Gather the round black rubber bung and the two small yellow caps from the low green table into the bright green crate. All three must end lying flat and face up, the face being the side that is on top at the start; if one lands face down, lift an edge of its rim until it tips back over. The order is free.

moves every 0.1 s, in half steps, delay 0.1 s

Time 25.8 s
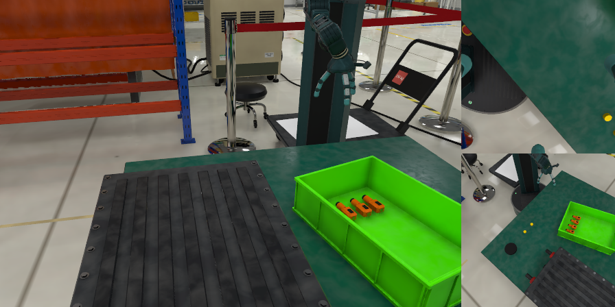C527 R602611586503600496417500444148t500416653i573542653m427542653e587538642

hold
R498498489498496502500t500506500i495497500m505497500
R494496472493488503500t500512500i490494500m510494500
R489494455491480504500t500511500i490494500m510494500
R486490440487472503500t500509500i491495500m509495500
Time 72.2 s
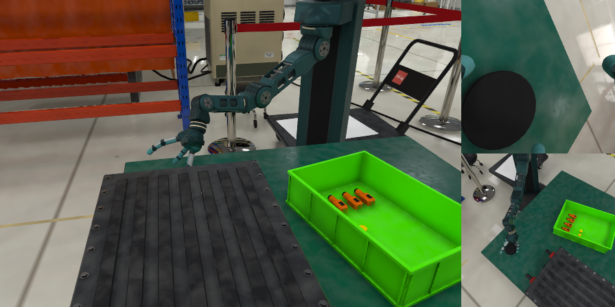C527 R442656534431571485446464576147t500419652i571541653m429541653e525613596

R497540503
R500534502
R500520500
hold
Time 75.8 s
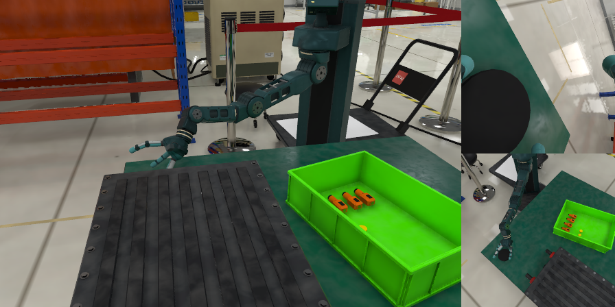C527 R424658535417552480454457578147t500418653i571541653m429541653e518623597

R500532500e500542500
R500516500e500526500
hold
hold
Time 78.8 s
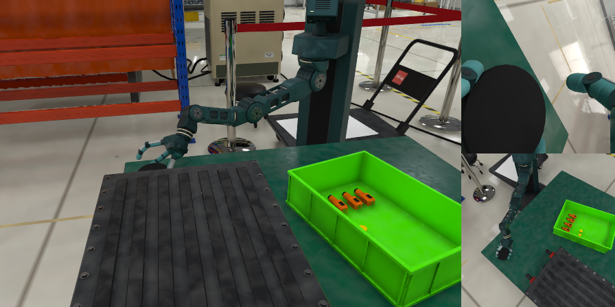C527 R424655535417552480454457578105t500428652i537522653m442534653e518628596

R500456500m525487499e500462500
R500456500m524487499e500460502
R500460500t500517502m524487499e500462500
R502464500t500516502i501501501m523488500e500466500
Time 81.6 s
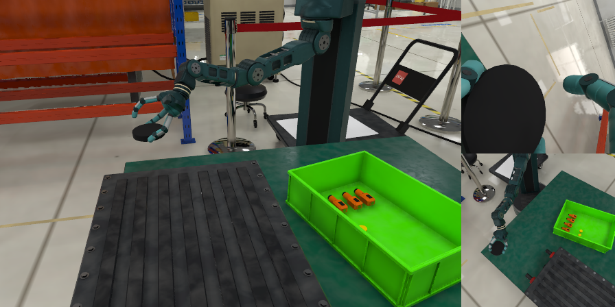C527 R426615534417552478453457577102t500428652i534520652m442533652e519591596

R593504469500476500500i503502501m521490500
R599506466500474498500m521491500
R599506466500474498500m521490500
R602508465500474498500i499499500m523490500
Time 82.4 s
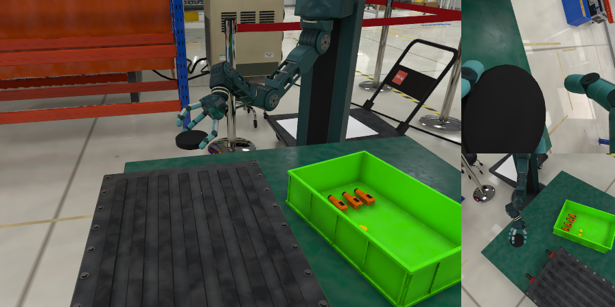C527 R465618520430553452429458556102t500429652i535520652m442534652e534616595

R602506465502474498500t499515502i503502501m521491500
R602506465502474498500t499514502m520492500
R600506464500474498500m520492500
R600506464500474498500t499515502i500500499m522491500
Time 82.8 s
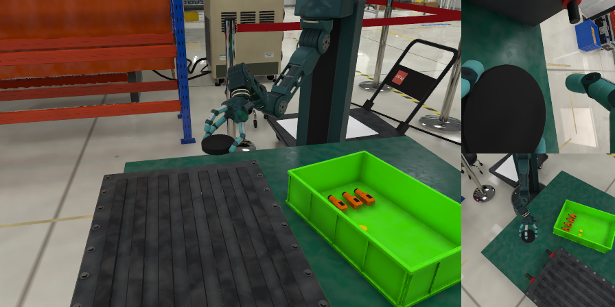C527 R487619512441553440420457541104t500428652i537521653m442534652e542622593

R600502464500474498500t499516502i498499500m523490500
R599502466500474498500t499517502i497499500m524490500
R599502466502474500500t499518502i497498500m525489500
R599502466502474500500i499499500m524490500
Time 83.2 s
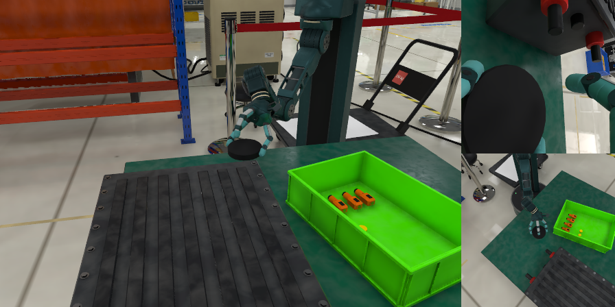C527 R509620505454554430413458525103t500429652i536521653m442534652e549625590

R599502466500474498500t499516502i501500500m523491500
R597500466500474498500t499515502i503502500m521492500
R600500464502474500500t499514502i504502500m520492500
R600502464502474500500t499514502m521492500
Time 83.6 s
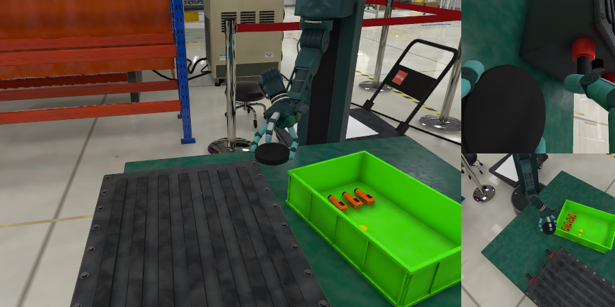C527 R531621497468555423410458508103t500429652i535520653m442534652e556626586

R599506466500474498500t499516502i499500500m523491500
R597510466500474498500t499518501i496498499m526489499
R597516466500474500500m526489499
R595524465502474500500t499518502m526490500
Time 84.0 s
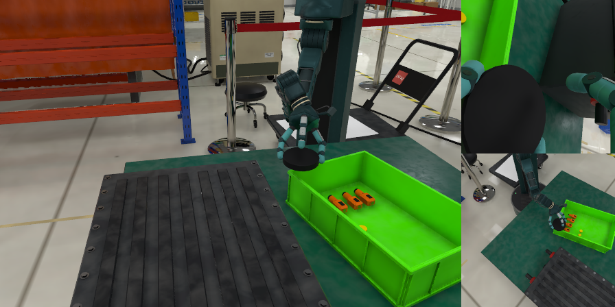C527 R552622490483555419410458491104t500429653i536521652m442534652e564626582

R593532467502474500500t499517502m525490500
R593536467500476498500t499516502i501501501m523491500
R591542468500476498500t499515502i503501501m522492500
R588548470500476500500t499515502m522492500
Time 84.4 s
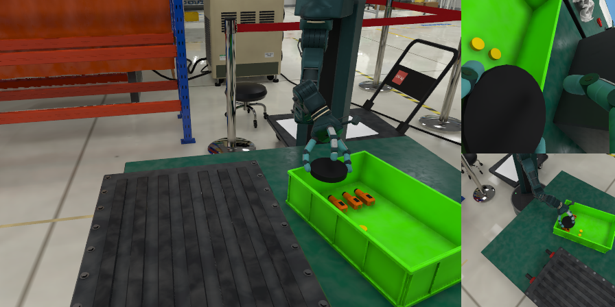C527 R573629482498556417413458474102t500429652i534520652m442534652e572625579

R584552469500478500500t499515502i502501500m522492500
R582558471502478500500t499516502i500500499m523492500
R578560472502478500500t499517502i498499500m524491500
R575560473500480500500t499518502i497498500m526490500
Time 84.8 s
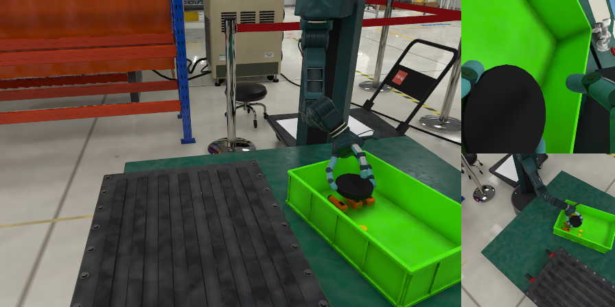C527 R591641476511557418418458460104t500429653i537521652m442534652e578624577

R566556477500484498500t499518502m526490500
R548544484500488500500t499518502m525491500
R531528488500490500500t499516502i501501500m524492500
R515512495t499515502i503502501m523493500
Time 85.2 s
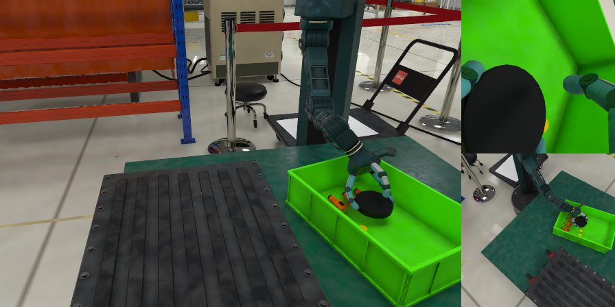C527 R606653471521557421424459450102t500429653i534520652m442534652e583620574

Rt499514501i504502500m522493500
Rt499514501m522493500
Rt499516502i500500499m523493500
R498498500t499517502i497499500m525492500
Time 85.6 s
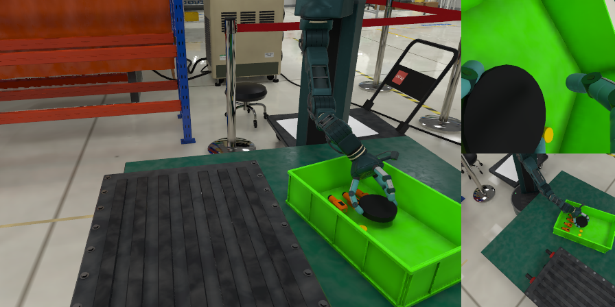C527 R608654470523557421425459448104t500429652i537522652m442534652e584619573

Rt499518502i496498500m527491499
R500506500t499518502m526491500
R500516500t499518502i499500500m525492500
R500524500502500500500t499516502i502501500m524493500
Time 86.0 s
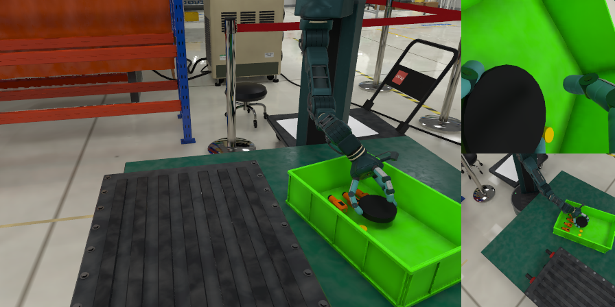C527 R608655470523557421425459448102t500429653i534520652m442534652e584619573

R500526500t499515502i503502501m522494500
R500522500t499514502i504502501m522494500
R500522502t499515502i502501500m522494500
R500514502t499516502i500500499m524493500
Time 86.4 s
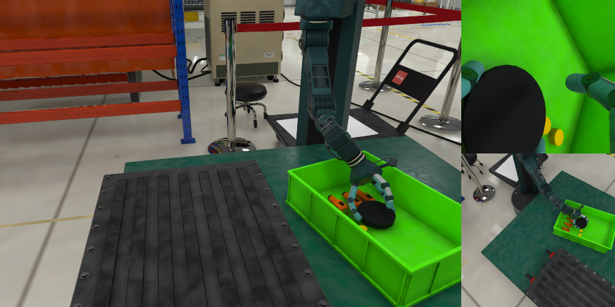C527 R608661470523557421425459448104t500429653i537521653m442534652e584618572

Rt499517501i497498499m526492499
R500498500t499518501m527491499
Rt499518502i497498500m527492500
Rt499517502i499500500m525493500
Rt499516502i502501501m524494500
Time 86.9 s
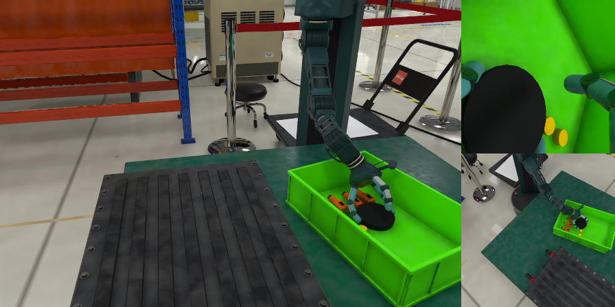C527 R608662470523557421425459448102t500429653i534520652m442534652e584618572

R500500500t499510502i502501501m515495501
Rt500502501i500500499m504499501
R500500500t500499500i499500499m499500500
Ri500500499m499501500
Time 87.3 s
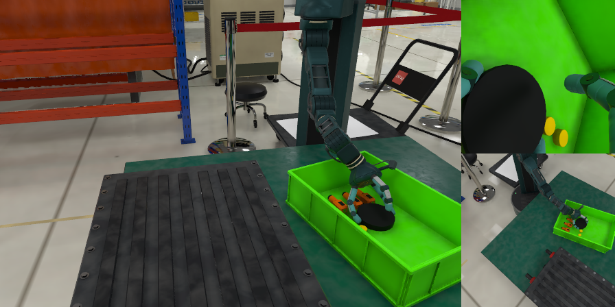C527 R608663470523557421425459448104t500427653i535520652m441534652e584618572

Rt500499500i502501500m499501500
Rt500498499i503502500m499501500
R500498500t500496499i509505500m495503500
R500498500t500494499i518510500m491505500
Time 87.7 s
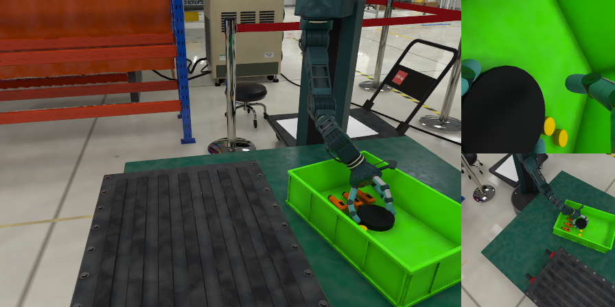C527 R608662470523557421425459448109t500425652i537521652m438536652e584618572

R500498500t500493500i525515500m489506500
R500498500i523513500
R500496500t500500501m498501500
R500496500t500504501m502499501
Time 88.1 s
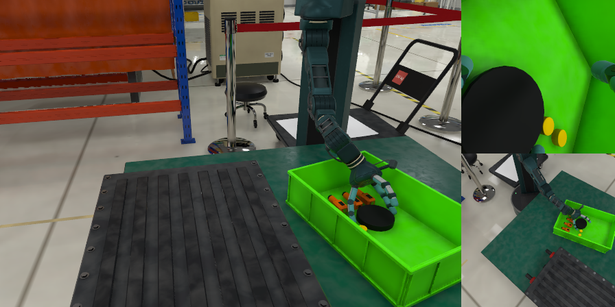C527 R608662470523557421425459448143t500417652i563537653m427542652e584618572

Rt500505500m503498500
R500498502t500503500m504498500
Rm504498500
hold
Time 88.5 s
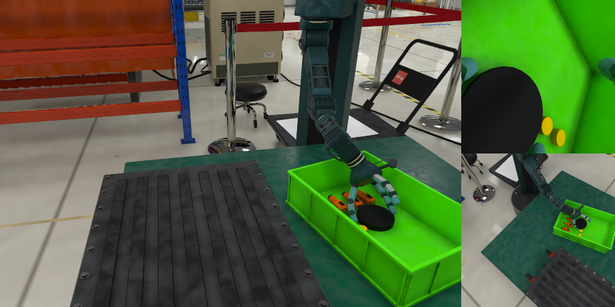C527 R608661470523557421425459448139t500422652i566538652m431540653e584618572

hold
R500472500
R500442500
R500414500
R500400502
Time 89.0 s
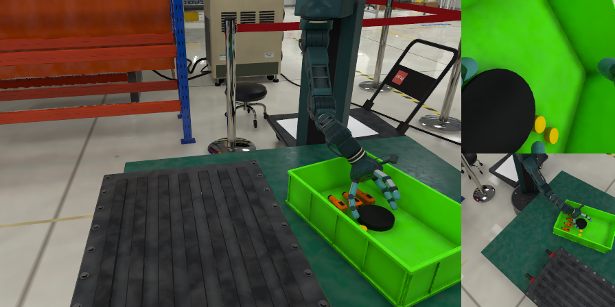C527 R608655470523557421425459448138t500422652i566538652m433539653e584618572

R499392504
R496394509
R495396513
R494404517
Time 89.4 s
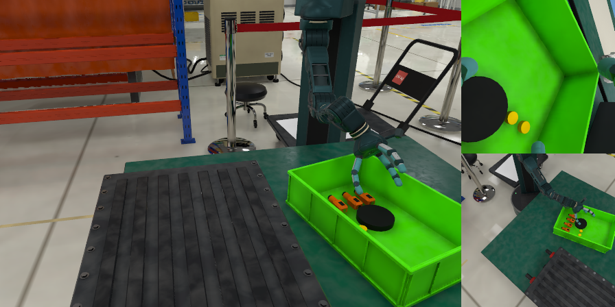C527 R607633471523557421425459448138t500422652i566538652m433539653e584615570

R496424518
R497450514
R498476508
hold
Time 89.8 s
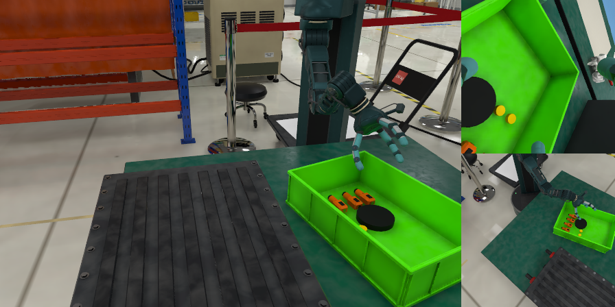C527 R606617475523557421425459448138t500422652i566538652m433539653e583611568

hold
hold
R500500500
hold
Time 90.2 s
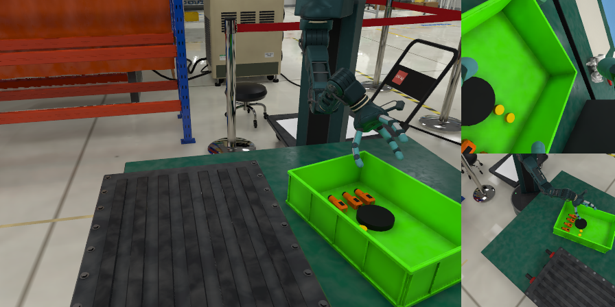C527 R606616475523557421425459448138t500422652i566538652m433539653e583610567

hold
hold
hold
hold
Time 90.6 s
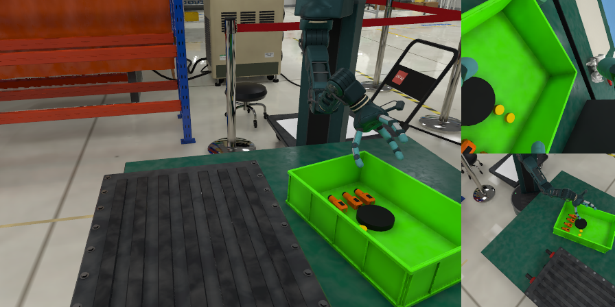C527 R606616475523557421425459448138t500422652i566538652m433539653e583610567

done
